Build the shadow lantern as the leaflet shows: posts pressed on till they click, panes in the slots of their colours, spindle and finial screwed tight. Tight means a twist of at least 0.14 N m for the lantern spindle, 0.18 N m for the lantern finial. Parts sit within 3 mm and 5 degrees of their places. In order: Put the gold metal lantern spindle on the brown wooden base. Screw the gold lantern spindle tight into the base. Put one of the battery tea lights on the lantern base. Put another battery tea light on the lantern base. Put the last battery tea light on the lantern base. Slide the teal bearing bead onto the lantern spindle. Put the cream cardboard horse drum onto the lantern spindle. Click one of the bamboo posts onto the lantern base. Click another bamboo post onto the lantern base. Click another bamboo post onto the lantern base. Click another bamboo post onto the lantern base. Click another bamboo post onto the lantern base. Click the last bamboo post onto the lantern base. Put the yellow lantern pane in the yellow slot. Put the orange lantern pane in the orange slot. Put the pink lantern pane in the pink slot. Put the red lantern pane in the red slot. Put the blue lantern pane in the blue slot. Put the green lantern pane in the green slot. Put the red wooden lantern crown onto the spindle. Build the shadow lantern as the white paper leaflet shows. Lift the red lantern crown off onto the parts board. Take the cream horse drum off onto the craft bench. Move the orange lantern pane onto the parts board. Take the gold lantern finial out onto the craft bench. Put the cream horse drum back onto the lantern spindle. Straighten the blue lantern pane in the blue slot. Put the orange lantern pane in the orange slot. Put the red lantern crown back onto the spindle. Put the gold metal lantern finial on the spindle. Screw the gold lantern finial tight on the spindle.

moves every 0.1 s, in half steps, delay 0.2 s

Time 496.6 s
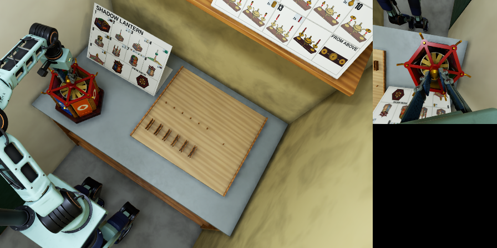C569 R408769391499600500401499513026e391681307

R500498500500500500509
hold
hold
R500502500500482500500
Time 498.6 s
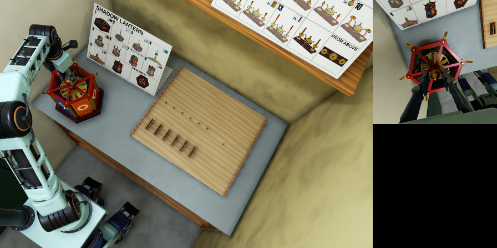C569 R409769391500600500594500467035e411673308

R500502500500388500500
R500500500500388500500
R500500500498388501500
R500500500498390501500e515500503
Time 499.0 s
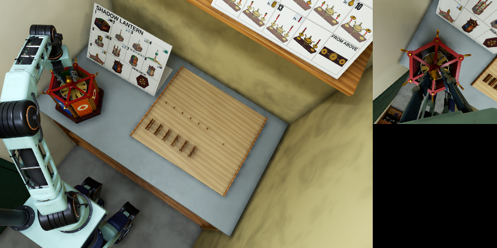C569 R409769391500600500587500549035e417672308

R499500498501386502500
R499500498501388502500
R501500502500390500500
R500500503498390501500
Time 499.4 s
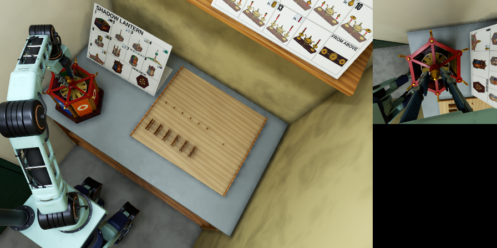C569 R409769391500600500520500598035e421672309

R500500500498390501500
R502500499501388502500
R500500500501390502500e516500500
R500500500500388500500
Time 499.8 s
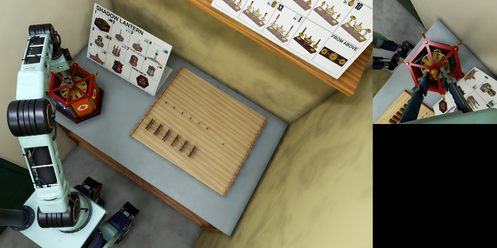C569 R409769391501600500439500579035e426673310

R499500498498388501500
R500500500498398501500
R500502500501410502500
R500502500500436500500e524504503
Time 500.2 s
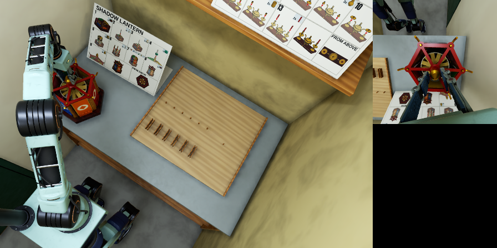C569 R409768391501600500400501509035e431673310

R500500500500470500500
hold
hold
hold
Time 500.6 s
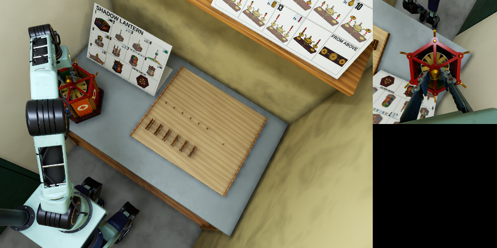C569 R409769391501600501402501479035e434674311

R500500500500500500465
hold
hold
hold
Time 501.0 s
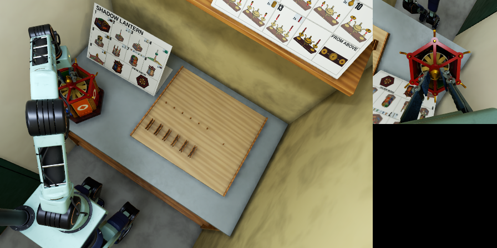C569 R408769391501600501402501480028e434674311

R500500500500518500500
R500500500500556500500
R500500500500588500500
R500500500500604500500
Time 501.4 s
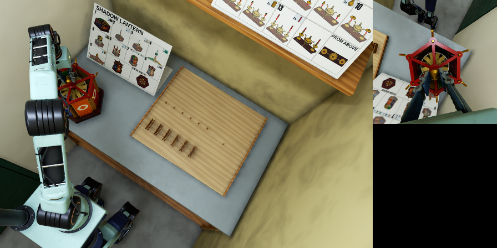C569 R409769391501600501400501499027e433673311

R500500500500612500500
R500500500500616500500
R500500500499614498500
R500500500499614498500
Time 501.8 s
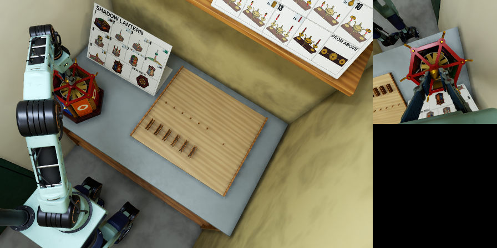C569 R409769391500600500433500574027e428673310

R500500500500618497500
R500500500500614497500
R500500500500616500500
R500500500500614500500e472498495
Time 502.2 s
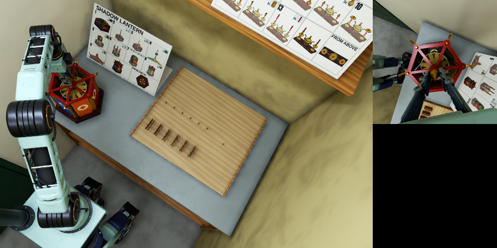C569 R409769391500600500515500599027e424672309

R500500500500612497500
R500500500500614497500
R501500502500616500500
R501498502502616499500
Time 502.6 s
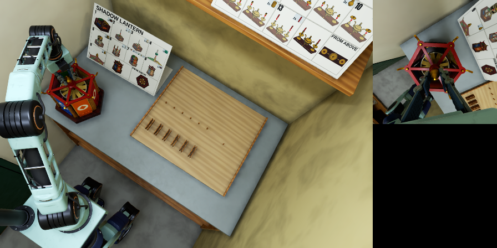C569 R409769391500600500585500552027e418672308

R500498500500614497500
R501498502500614497500
R501498502500616497500
R501498502500614497500
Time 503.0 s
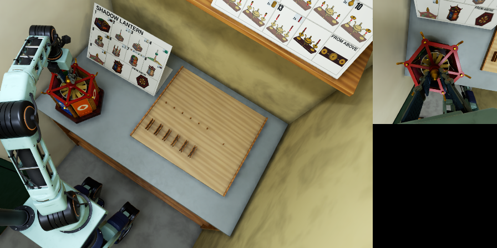C569 R408769391500600500594500467027e413673308

R501498502502616499500e470506496
R501498502500616497500
R501498502500616497500
R503498500500616497500
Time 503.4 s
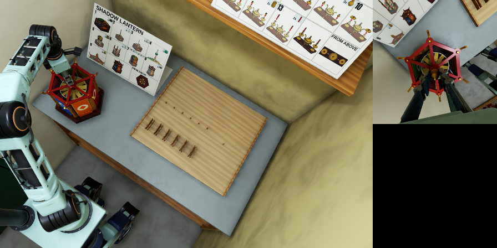C569 R408769391500600500535500406027e408674307

R503498500500614497500
R503498500499616498500
R501498502500616500500
R498500501502616499500
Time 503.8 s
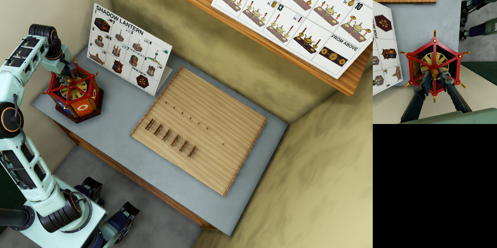C569 R409769391500600499450499414027e402676307

R500500503500608497500e466514500
R500500503500588500500
R500500503502570499500
R501500502502556499500
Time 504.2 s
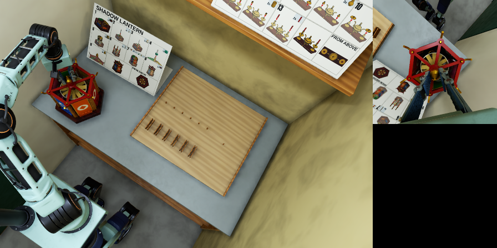C569 R409769391499600499403499475026e396678307

R501498502500540500500
R501498502500520500500
hold
hold
